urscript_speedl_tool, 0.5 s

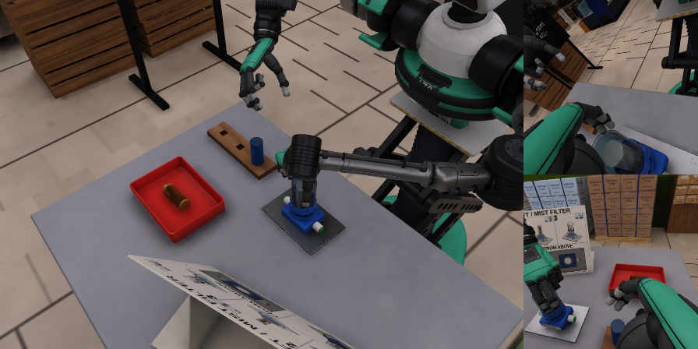R -6 616 796, 37 76 -53, -82 0 -57, 65, tips 15 7 124, 24 86 125, 6 87 125, -9 40 66, -21 39 60. L 57 694 590, 0 100 0, 5 0 -100, 73, tips 15 -3 124, 24 -90 125, 6 -91 125, -10 -41 65, -21 -39 59. Base. Camera 809, -3 74 67, 100 5 0

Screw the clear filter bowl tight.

speedl(in_tool([0.000, 0.000, 0.000, 0.00, 0.00, 0.00]), a=5) # right
rq_move(83) # right
set_thumb([0.000, 0.000, 0.000]) # right
set_index([0.000, 0.000, 0.000]) # right
set_middle([0.000, 0.000, 0.000]) # right
set_ring([0.000, 0.000, 0.000]) # right
set_little([0.000, 0.000, 0.000]) # right
speedl(in_tool([0.000, 0.001, 0.000, 0.00, 0.00, -1.73]), a=5) # left
rq_move(61) # left
set_thumb([0.000, 0.000, 0.000]) # left
set_index([0.000, 0.000, 0.000]) # left
set_middle([0.000, 0.000, 0.000]) # left
set_ring([0.000, 0.000, 0.000]) # left
set_little([0.000, 0.000, 0.000]) # left
set_base([0.000, 0.000, 0.000])
